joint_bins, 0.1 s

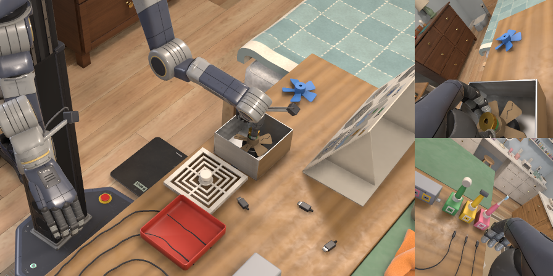R joints 33 23 7 124 13 -112 -14, 385 -356 304, 0 0 -100, 96 -29 0, 62, tips 14 8 125, 21 85 125, 4 86 125, -12 86 122, -28 88 109. L joints -9 32 0 61 -31 -117 125, 468 265 89, 0 0 -100, 55 -84 0, 22, tips 14 -27 124, 23 -64 125, 6 -64 125, -11 -43 56, -22 -42 51. Torso joints 703. Base. Camera 1098 -906 1465, -38 57 -73, 82 58 2

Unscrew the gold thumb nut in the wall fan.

128 127 128 128 128 129 128 166 128 128 128 128 128 128 128 128 128 128 128 128 128 128 128 118 137 158 117 114 129 140 19 128 127 127 128 128 128 128 128 128 128 128 128 128 128 128 129 128 128 128
